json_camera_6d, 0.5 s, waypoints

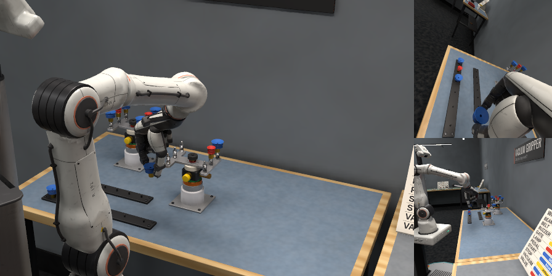R -153 83 1627, -1 91 41, -62 -33 71, 14, tips 22 43 176, 21 91 177, 9 64 88, -14 61 79, -31 59 72. Camera 917, 1 -91 -41
{"arm": {"position": [-0.153, 0.083, 1.627], "rotation": [-0.781, 0.249, -0.573, -0.624, -0.329, 0.709], "gripper": 0.014, "thumb": [0.022, 0.043, 0.176], "index": [0.021, 0.091, 0.177], "middle": [0.009, 0.064, 0.088], "ring": [-0.014, 0.061, 0.079], "little": [-0.031, 0.059, 0.072]}}

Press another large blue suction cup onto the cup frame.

{"arm": {"position": [-0.069, 0.024, 1.634], "rotation": [-0.832, 0.182, -0.524, -0.552, -0.357, 0.753], "gripper": 0.000, "thumb": [0.022, 0.053, 0.173], "index": [0.023, 0.081, 0.174], "middle": [0.009, 0.064, 0.088], "ring": [-0.014, 0.061, 0.079], "little": [-0.031, 0.059, 0.072]}}
